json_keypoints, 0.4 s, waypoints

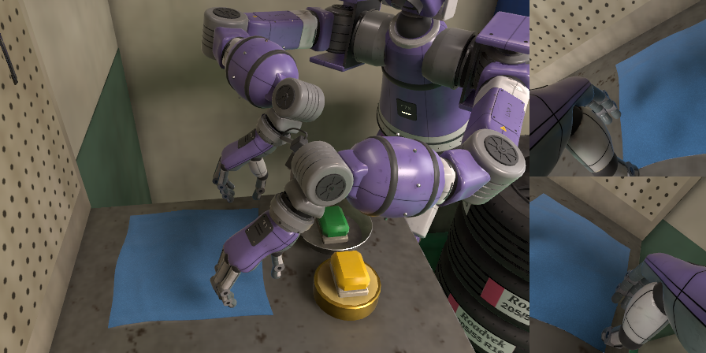R 553 -106 919, -1 2 -100, 62 -78 -2, 35, tips 15 22 125, 21 72 125, 4 72 125, -12 73 122. L 703 41 920, -3 1 -100, -86 51 3, 67, tips 15 -6 124, 21 -87 126, 4 -88 126, -12 -88 122. Camera 1044 343 1484, -61 -49 -62, -62 78 0
{"right": {"points": [554.1, -108.4, 1039.5, 535.8, -84.7, 920.1, 569.8, -127.6, 918.9], "thumb": [15.2, 22.0, 124.6], "index": [21.0, 71.7, 125.1], "middle": [4.0, 71.8, 125.1], "ring": [-12.4, 72.6, 121.7]}, "left": {"points": [706.7, 40.0, 1039.6, 665.6, 62.8, 921.0, 740.2, 19.0, 918.3], "thumb": [15.1, -6.0, 124.4], "index": [21.1, -87.4, 125.6], "middle": [3.7, -87.8, 125.8], "ring": [-12.3, -88.1, 122.1]}}

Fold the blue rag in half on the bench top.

{"right": {"points": [554.8, -107.8, 1029.5, 536.3, -84.0, 910.1, 570.6, -127.1, 908.9], "thumb": [15.3, 21.8, 124.6], "index": [21.0, 72.0, 125.9], "middle": [4.1, 71.9, 125.0], "ring": [-12.5, 73.4, 121.7]}, "left": {"points": [706.8, 42.2, 1028.2, 675.8, 60.1, 909.1, 731.9, 27.3, 907.3], "thumb": [15.1, -18.5, 124.4], "index": [21.1, -76.1, 125.6], "middle": [3.7, -75.3, 125.9], "ring": [-12.3, -76.6, 121.9]}}
